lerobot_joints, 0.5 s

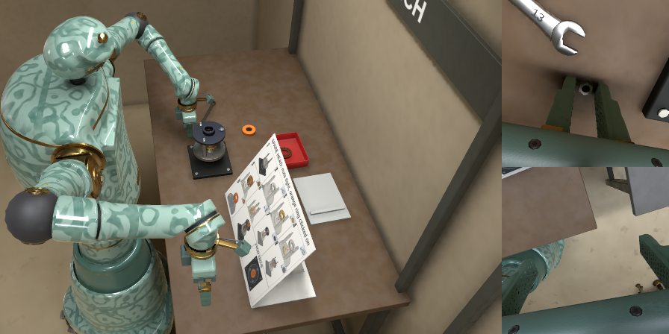R joints 12 129 -17 115 148 -82 33, 330 -465 319, 1 0 -100, 0 -100 0, 110. L joints 57 72 -88 123 83 -81 85, 313 322 14, -1 0 -100, 9 -100 0, 22. Torso joints 390. Base. Camera 322 -1011 1290, 12 66 -74, 99 -12 5
{"right_j1.pos": 12.1, "right_j2.pos": 129.3, "right_j3.pos": -16.5, "right_j4.pos": 114.9, "right_j5.pos": 147.8, "right_j6.pos": -81.9, "right_j7.pos": 33.4, "right_grip.pos": 100, "left_j1.pos": 56.6, "left_j2.pos": 71.6, "left_j3.pos": -88.4, "left_j4.pos": 122.6, "left_j5.pos": 83.3, "left_j6.pos": -80.8, "left_j7.pos": 84.9, "left_grip.pos": 20, "t1.pos": 389.9, "forward.pos": 0.0, "left.pos": 0.0, "turn_left.pos": 0.0}

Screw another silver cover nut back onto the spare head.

{"right_j1.pos": 12.1, "right_j2.pos": 129.3, "right_j3.pos": -16.5, "right_j4.pos": 114.9, "right_j5.pos": 147.8, "right_j6.pos": -81.9, "right_j7.pos": 33.4, "right_grip.pos": 100, "left_j1.pos": 56.6, "left_j2.pos": 71.4, "left_j3.pos": -88.4, "left_j4.pos": 122.7, "left_j5.pos": 83.3, "left_j6.pos": -81.0, "left_j7.pos": 85.1, "left_grip.pos": 6, "t1.pos": 389.9, "forward.pos": 0.0, "left.pos": 0.0, "turn_left.pos": 0.0}
